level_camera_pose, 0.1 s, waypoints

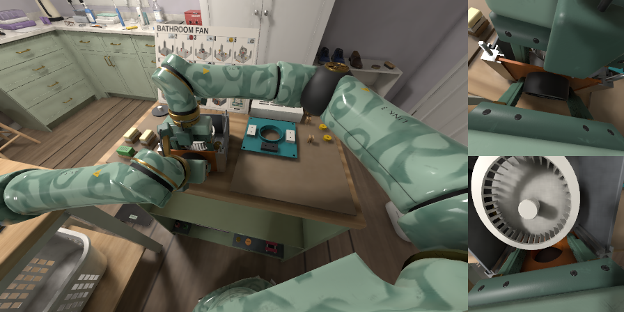R -113 351 294, 0 99 -10, 100 -1 -6, 80. L -116 358 262, 3 75 66, 100 1 -6, 77. Base. Head -17 50. Camera 1263, 0 77 64, 100 0 0
R472588323500599490600499494080 L471589315503575566600501494077 B500500500 E500500

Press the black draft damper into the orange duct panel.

R472588324500599489600499494080 L471589316503574567600501495067
